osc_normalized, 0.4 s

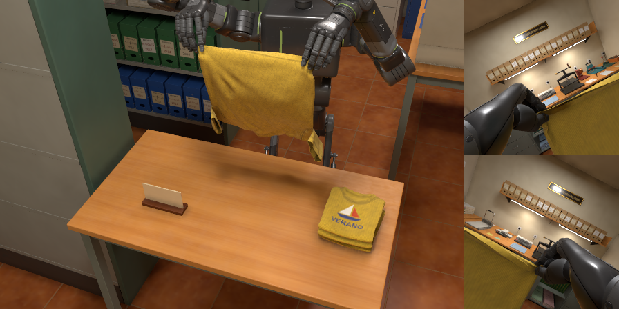R 562 -217 638, 56 17 -81, 83 -11 54, 0, tips 16 42 125, 23 55 127, 3 47 126, -12 47 121, -28 49 109. L 611 72 639, 47 -35 -81, -82 17 -55, 0, tips 16 -40 124, 22 -51 126, 3 -46 125, -13 -47 122, -27 -49 110. Base. Camera 1717 157 1260, -75 -20 -64, -22 98 -5

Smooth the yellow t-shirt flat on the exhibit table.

[-0.549, 0.096, -0.618, 0.012, 0.257, 0.049, 1.00, 0.000, 0.000, 0.000, 0.000, 0.000, 0.000, 0.000, 0.000, 0.000, 0.000, 0.000, 0.000, 0.000, 0.000, 0.000, -0.544, 0.096, -0.620, 0.098, 0.234, -0.063, 1.00, 0.000, 0.000, 0.000, 0.000, 0.000, 0.000, 0.000, 0.000, 0.000, 0.000, 0.000, 0.000, 0.000, 0.000, 0.000, 0.000, 0.000, 0.000]
